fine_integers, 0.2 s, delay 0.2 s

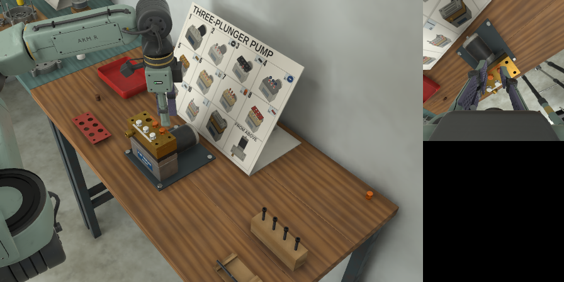R 611 218 169, 2 -1 -100, -59 -81 0, 27. Base. Camera 258 -492 826, 41 60 -69, 82 -57 -1
61114,21752,16884,29838,-9682,290,2651,0,0,0

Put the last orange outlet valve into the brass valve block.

67388,14227,15638,30137,-8029,1162,2652,-1,9,4
